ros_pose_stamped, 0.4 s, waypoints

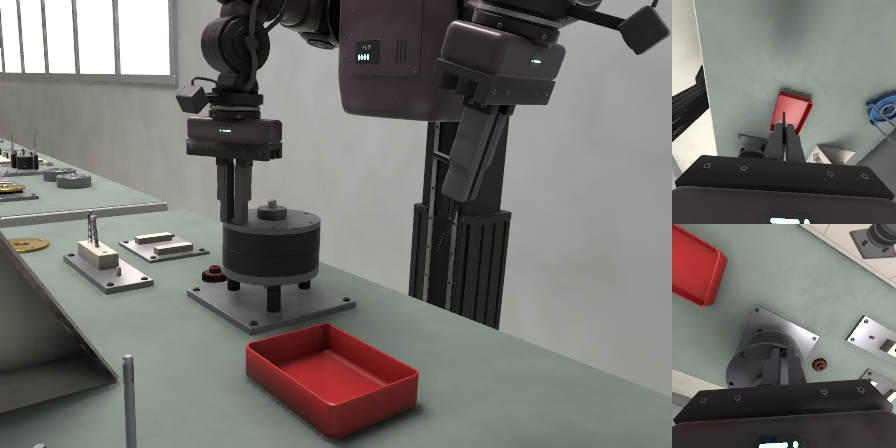R 463 76 133, 0 0 -100, 52 -86 1, 9. L 460 428 222, 4 -26 -97, 99 14 0, 5. Base. Camera 855 725 293, -64 -74 -22, -76 65 4
right_pose: {position: {x: 0.4627, y: 0.0756, z: 0.1328}, orientation: {x: 0.963, y: 0.268, z: 0.001, w: 0.002}}
right_gripper: {position: 0.0090}
left_pose: {position: {x: 0.4599, y: 0.4279, z: 0.2220}, orientation: {x: 0.649, y: 0.750, z: -0.086, w: 0.098}}
left_gripper: {position: 0.0046}
base: {forward: 0.0000, left: 0.0000, turn_left: 0.000}

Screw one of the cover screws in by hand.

right_pose: {position: {x: 0.4623, y: 0.0755, z: 0.1331}, orientation: {x: 0.965, y: 0.261, z: 0.001, w: 0.003}}
right_gripper: {position: 0.0160}
left_pose: {position: {x: 0.4597, y: 0.4279, z: 0.2224}, orientation: {x: 0.649, y: 0.750, z: -0.086, w: 0.098}}
left_gripper: {position: 0.0000}
